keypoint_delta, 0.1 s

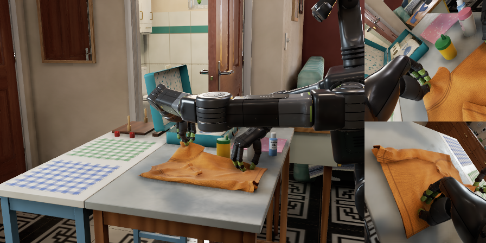R 208 445 1287, -2 100 -1, -96 -2 -28, 18, tips 15 30 124, 21 63 125, 4 64 125, -13 58 122, -27 60 109. L 12 388 1400, 8 99 12, -55 14 -82, 1, tips 15 -41 122, 21 -57 124, 4 -58 125, -13 -55 122, -27 -57 109. Base. Camera 460, 0 22 98, 100 2 0

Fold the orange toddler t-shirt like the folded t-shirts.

R500503500506500502497500499t500499500i500500500m500500500r500500500 L494496487507498510501498503t500497499i500502499m500500500r500500500l500500500 B500500500
